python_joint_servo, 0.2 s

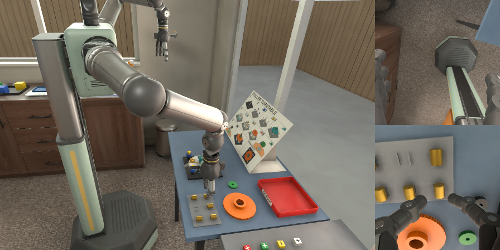R joints 87 79 -116 100 -62 -6 30, 401 -501 54, 0 -1 -100, 17 98 -1, 27, tips 0 -24 145, 23 102 129, 0 22 146, -23 99 132. L joints 152 47 -129 123 -79 38 -115, 420 268 415, 0 0 -100, 0 -100 0, 126, tips 0 76 145, 23 -74 147, 0 -74 147, -23 -74 147. Torso joints 802. Base. Camera 91 -1064 696, 31 82 -48, 94 -34 4
right.servo_j([1.523, 1.380, -2.018, 1.746, -1.089, -0.098, 0.519])
right.gripper.move(0.027)
right.move_thumb(0.000, -0.024, 0.145)
right.move_index(0.023, 0.102, 0.129)
right.move_middle(0.000, 0.022, 0.146)
right.move_ring(-0.023, 0.099, 0.132)
left.servo_j([2.657, 0.826, -2.250, 2.145, -1.383, 0.668, -2.005])
left.gripper.move(0.126)
left.move_thumb(0.000, 0.076, 0.145)
left.move_index(0.023, -0.074, 0.147)
left.move_middle(0.000, -0.074, 0.147)
left.move_ring(-0.023, -0.074, 0.147)
torso.move(0.802)
base.move(0.000, 0.000, 0.000)

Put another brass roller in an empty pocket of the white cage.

right.servo_j([1.481, 1.349, -2.027, 1.717, -1.039, -0.101, 0.521])
right.gripper.move(0.028)
right.move_ring(-0.023, 0.103, 0.128)
left.servo_j([2.656, 0.825, -2.251, 2.144, -1.383, 0.668, -2.005])
